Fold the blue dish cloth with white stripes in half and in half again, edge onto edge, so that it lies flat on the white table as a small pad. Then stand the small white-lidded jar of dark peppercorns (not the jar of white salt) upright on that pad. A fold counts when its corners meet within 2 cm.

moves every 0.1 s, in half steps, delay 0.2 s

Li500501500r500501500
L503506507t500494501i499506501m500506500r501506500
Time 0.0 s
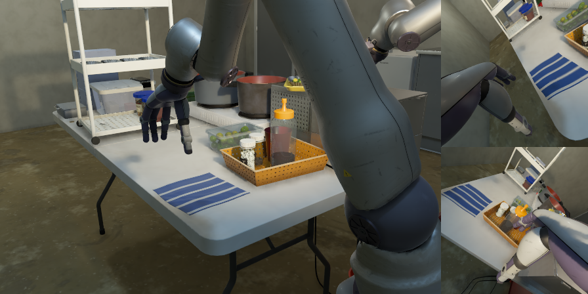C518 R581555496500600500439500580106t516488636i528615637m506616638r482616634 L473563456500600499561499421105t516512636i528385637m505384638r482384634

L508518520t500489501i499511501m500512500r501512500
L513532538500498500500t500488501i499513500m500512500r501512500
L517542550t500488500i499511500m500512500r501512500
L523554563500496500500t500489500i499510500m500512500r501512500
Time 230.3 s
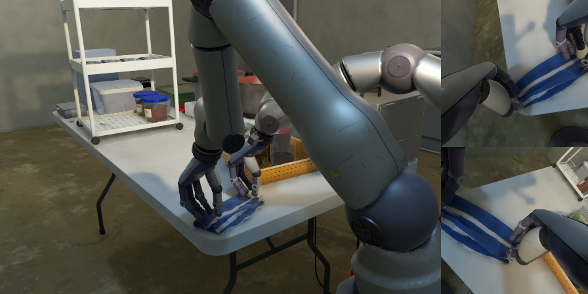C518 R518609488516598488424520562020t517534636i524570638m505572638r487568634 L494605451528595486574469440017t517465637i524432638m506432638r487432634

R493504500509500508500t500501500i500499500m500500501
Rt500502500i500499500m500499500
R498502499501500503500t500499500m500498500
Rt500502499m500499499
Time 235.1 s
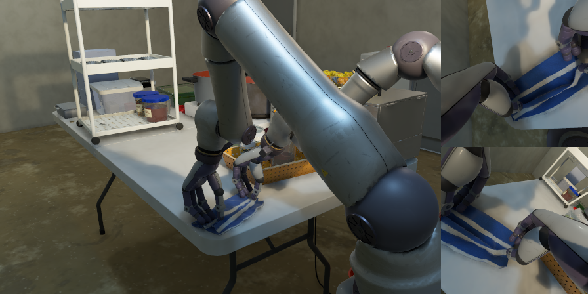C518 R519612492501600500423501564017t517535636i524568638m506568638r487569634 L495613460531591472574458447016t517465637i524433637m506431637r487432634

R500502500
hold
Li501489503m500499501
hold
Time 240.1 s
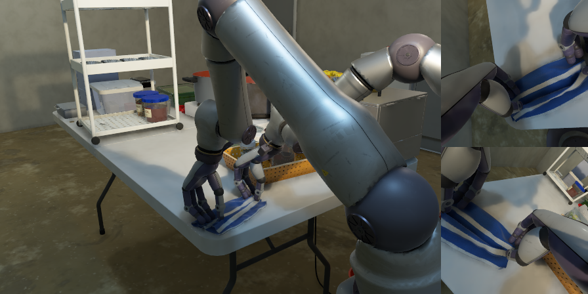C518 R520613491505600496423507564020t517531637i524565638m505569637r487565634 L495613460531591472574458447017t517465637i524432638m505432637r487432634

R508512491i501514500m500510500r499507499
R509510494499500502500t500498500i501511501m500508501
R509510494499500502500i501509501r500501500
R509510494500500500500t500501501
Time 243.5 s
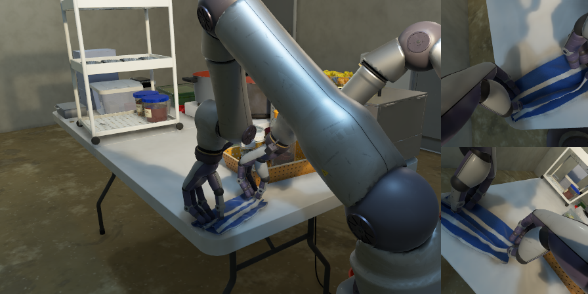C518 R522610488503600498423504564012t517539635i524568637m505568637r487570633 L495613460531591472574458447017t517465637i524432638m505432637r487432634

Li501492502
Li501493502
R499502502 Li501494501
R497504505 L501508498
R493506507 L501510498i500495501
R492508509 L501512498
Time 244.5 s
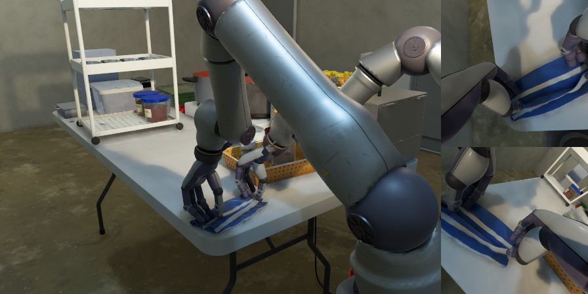C518 R521612489503600497423504564019t516534637i524570638m506569638r487570633 L494613461531591473574459447017t517465637i524432638m506432637r487432634

R499510502 Li501493501
R500512500
R501514498t501500500
Rm500502501
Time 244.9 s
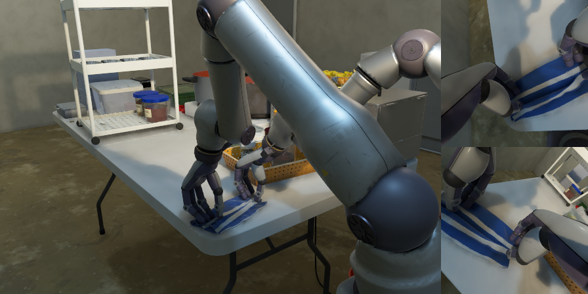C518 R520613490503600498423504564019t516533637i524569638m506569637r487570633 L494613461531591473574459447017t517465637i524432638m506432637r487432634

hold
R500514500
Rm500503501
R501514498t501494500i501506501m500508501r500505500
R504514498t501493500i501507501m500510501
R505514496t502493500i501507500m500509501
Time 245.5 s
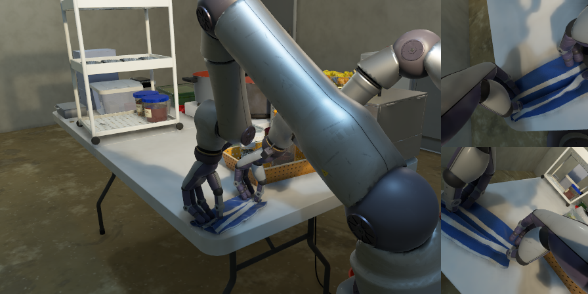C518 R520613490503600498423503564019t516533637i524569638m505569637r487570633 L494613461531591473574459447017t517465637i524432638m506432637r487432634

R505514496t501494500i501507500m500508501
Ri501507501
R504512498t500499500r500499500
Rt499503500i500501501m500502501r500496500
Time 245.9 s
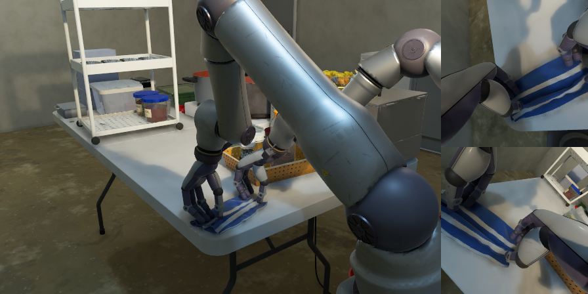C518 R521613489502600498423503564031t517527636i524573637m506575637r486575633 L494613461531591473574459447017t517465637i524432638m505432637r487432634

Rt499504500m500500501
hold
hold
Rt500501500i500501500
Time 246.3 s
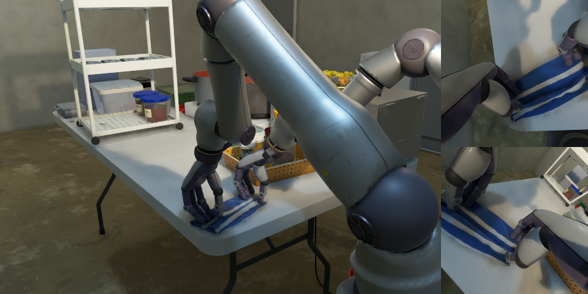C518 R521613489502600498423503564031t517528636i525574638m506576637r486572633 L494613461531591473574459447017t517465637i524432638m505432637r487432634

Rm500500501 Li501494502
R504512498500500500500
R504514498502500501500
R505514496502500504500t500501500
R505514496502500504500i500500501
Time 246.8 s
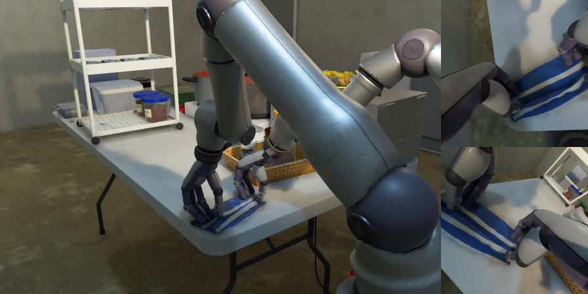C518 R521613489502600499423502564029t517529636i524574637m506575637r486571633 L494613461531591473574459447016t517465637i524433638m505432637r487432634

R503514495501500503500 Li501493502
Ri500499500r500499500
Rt500501500m500499500
hold
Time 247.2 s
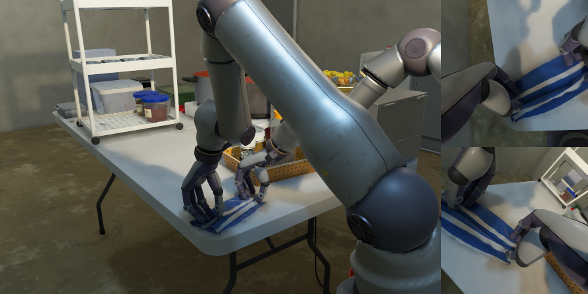C518 R521613489499600502423498564028t517530636i525574638m506575638r486571633 L494613461531591473574459447016t517465637i524433638m506432637r487432634

Rt500500501
R502514497t500499501m500501500 Li501492502
R505514496t500496501i500503500m500503500r500505501
R506514494t500491500i501506500m500505500r499510501
R506514494t500489501i501507500m500506500r499511500
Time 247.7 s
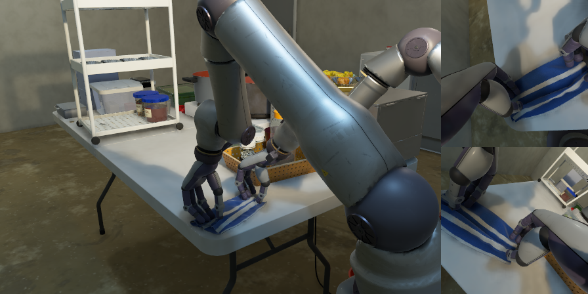C518 R522613489499600501423498564026t516532636i524574638m505575637r486570633 L494613461531591473574459447016t517465637i524433638m506432637r487432634

Rt500488501i501506500
R502514497t500488502m500504501 Li501492501
Rt500488502m500503501
Rt500487502i500502501
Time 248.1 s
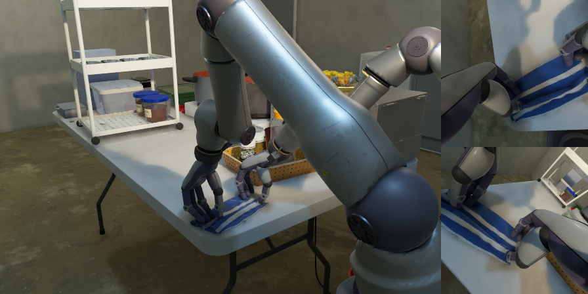C518 R522614488499600501423498564036t516529635i525581638m505580637r485582634 L494613461531591473574459447016t517465637i524433638m505432637r487432634

Rt500487501i500500501
Rt501487501i500499500
hold
Rt501489501
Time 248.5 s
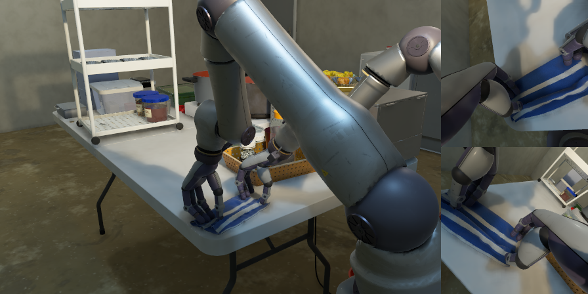C518 R522613488499600501423498564042t516523636i525582638m506582638r485582634 L495613461531591473574459447017t517465637i524432638m506432637r487432634

hold
Rt500495501i500499500r500498500 Li501492502
Rt500501500m500499500r501494500
Rr500495500
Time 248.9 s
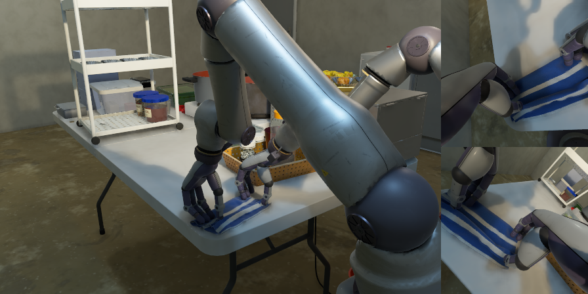C518 R522613488499600501423498564045t516520637i525581638m506582638r485582634 L495613461531591473574459447017t517465637i524432638m506432637r487432634

R503516495t500499500i500502500m500501500r500501500
R506514494498500499500t500496501i500505500m500504500r499508500
R505514496t501494501i501506500m500505500r499510500 Li501492503
R503514495t500493501m500504500
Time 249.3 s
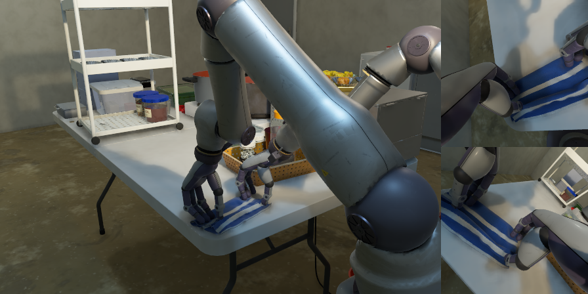C518 R523613488499600501423499564043t516522636i525582638m506583638r486579634 L495613461531591473574459447017t517465637i524432638m505432637r487432634

Rt501492501i500504500m500504500r500503500
Rt500491501
Rt501489501
Rt501489501m500501501
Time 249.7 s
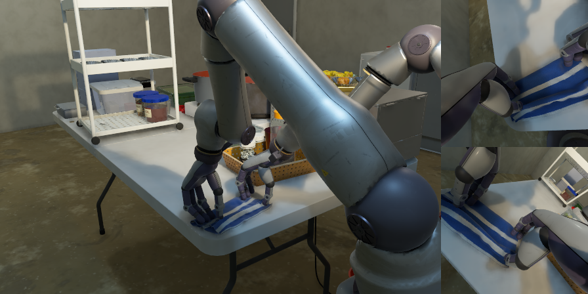C518 R523613487499600501423499564048t516522636i526586638m506587637r485587634 L494613461531591473574459447016t517465637i524433639m506432637r487432634

Rt501489501 Li501491501
Rt500490500
Rt500490500i500499500
hold
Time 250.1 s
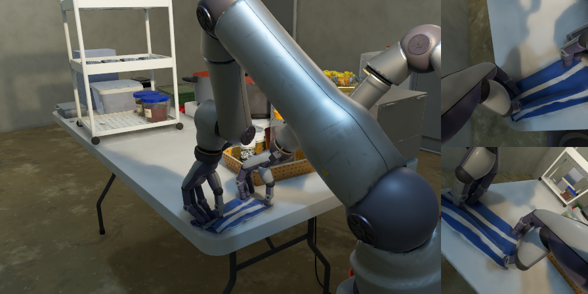C518 R523613487499600500423499564053t517517637i526588638m505587638r485587634 L494613461531591473574459447016t517465637i524433638m506432637r487432634

hold
hold
R501500498
R503484499t500494500
R506466502498500499500t500499500m500501500r500498500
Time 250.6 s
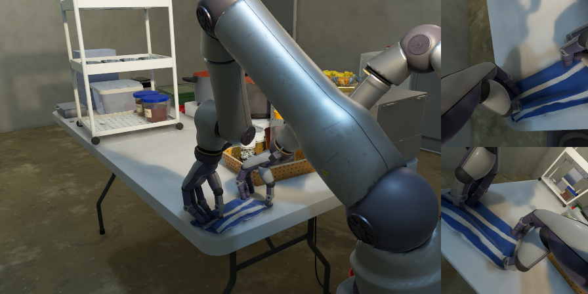C518 R523613487499600501423499564056t517515637i526586638m505587638r485587634 L495613461531591473574459447017t517465637i524432638m505432637r487432634

R511456502496502499500t500506500i500499500m500498499r501494500
R522452507494508498500t500507500
R532456510489512498500t500505500i500500501m500499500r500502500
R529466507489510498500i500498500m500499500r500501500
